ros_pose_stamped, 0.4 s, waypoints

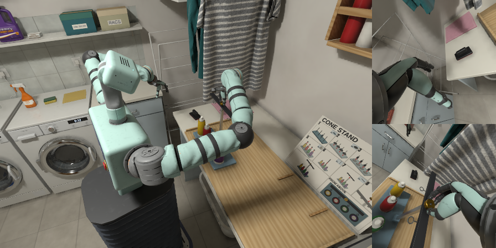R 538 13 317, 0 0 -100, 50 86 0, 15, tips 9 26 103, 22 55 105, 4 54 104. L 382 443 227, 0 0 -100, -94 -34 0, 81, tips 13 10 103, 18 -89 104, 3 -90 105. Base. Camera -52 -673 861, 38 70 -60, 86 -51 -6
right_pose: {position: {x: 0.5382, y: 0.0134, z: 0.3172}, orientation: {x: -0.260, y: -0.966, z: -0.001, w: 0.001}}
right_gripper: {position: 0.0152}
right_thumb: {thumb_x: 0.0087, thumb_y: 0.0264, thumb_z: 0.1032}
right_index: {index_x: 0.0225, index_y: 0.0548, index_z: 0.1052}
right_middle: {middle_x: 0.0036, middle_y: 0.0536, middle_z: 0.1045}
left_pose: {position: {x: 0.3818, y: 0.4427, z: 0.2274}, orientation: {x: 0.820, y: -0.573, z: -0.001, w: 0.002}}
left_gripper: {position: 0.0806}
left_thumb: {thumb_x: 0.0127, thumb_y: 0.0104, thumb_z: 0.1033}
left_index: {index_x: 0.0178, index_y: -0.0890, index_z: 0.1043}
left_middle: {middle_x: 0.0034, middle_y: -0.0895, middle_z: 0.1052}
base: {forward: 0.0000, left: 0.0000, turn_left: 0.000}

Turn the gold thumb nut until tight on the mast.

right_pose: {position: {x: 0.5383, y: 0.0139, z: 0.3168}, orientation: {x: -0.315, y: -0.949, z: -0.001, w: -0.001}}
right_gripper: {position: 0.0020}
right_thumb: {thumb_x: 0.0174, thumb_y: 0.0407, thumb_z: 0.0994}
right_index: {index_x: 0.0181, index_y: 0.0446, index_z: 0.1022}
right_middle: {middle_x: 0.0055, middle_y: 0.0477, middle_z: 0.1025}
left_pose: {position: {x: 0.3820, y: 0.4429, z: 0.2273}, orientation: {x: 0.820, y: -0.572, z: -0.001, w: 0.002}}
left_thumb: {thumb_x: 0.0127, thumb_y: 0.0103, thumb_z: 0.1033}
base: {forward: 0.0000, left: 0.0000, turn_left: -0.001}
